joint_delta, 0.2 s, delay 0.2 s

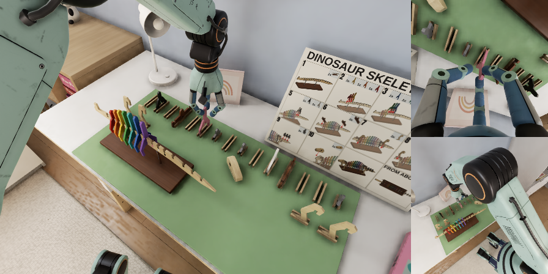R joints 11 39 81 2 50 -84, 551 -110 114, 0 0 -100, 32 95 0, 19, tips 0 -23 147, 12 7 148, -14 8 148. Torso joints 168. Base. Camera 69 -253 600, 60 18 -78, 29 -96 0

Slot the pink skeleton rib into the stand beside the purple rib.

R495420545498534507485t500500500i497500499m504500499 B500500500
